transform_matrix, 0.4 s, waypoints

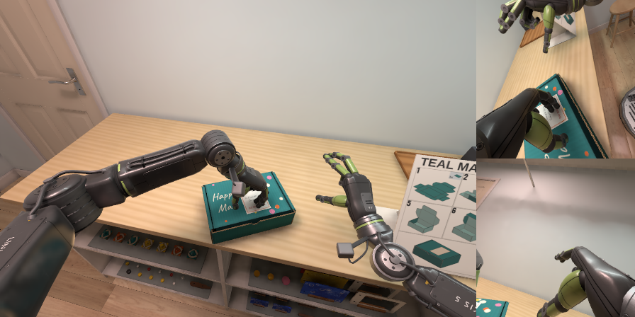R 490 -231 1042, 84 36 -40, 48 -15 87, 96, tips 15 -12 123, 23 103 125, 6 106 125, -10 40 66, -21 39 59. L 472 -28 953, -6 16 -99, -32 93 17, 51, tips 15 -14 124, 24 -80 125, 6 -80 125, -10 -40 66, -22 -39 60. Base. Head 0 41. Camera 107 -2 1448, 75 0 -66, 0 -100 0
right matrix: -0.249 0.477 0.843 0.490 0.922 -0.151 0.357 -0.231 0.298 0.866 -0.402 1.042; gripper: 0.096; thumb: 0.015 -0.012 0.123; index: 0.023 0.103 0.125; middle: 0.006 0.106 0.125; ring: -0.010 0.040 0.066; little: -0.021 0.039 0.059
left matrix: -0.947 -0.315 -0.055 0.472 -0.320 0.933 0.163 -0.028 0.000 0.172 -0.985 0.953; gripper: 0.051; thumb: 0.015 -0.014 0.124; index: 0.024 -0.080 0.125; middle: 0.006 -0.080 0.125; ring: -0.010 -0.040 0.066; little: -0.022 -0.039 0.060
base: 0.000 0.000 0.000
head: -0.001 0.720

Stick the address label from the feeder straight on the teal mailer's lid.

right matrix: -0.248 0.477 0.843 0.491 0.922 -0.151 0.357 -0.231 0.298 0.866 -0.402 1.042; index: 0.024 0.106 0.124; ring: -0.010 0.040 0.065; little: -0.022 0.039 0.058
left matrix: -0.947 -0.315 -0.057 0.471 -0.320 0.933 0.163 -0.029 0.001 0.173 -0.985 0.944; index: 0.023 -0.079 0.126; middle: 0.006 -0.079 0.125; little: -0.022 -0.039 0.059
head: 0.002 0.720
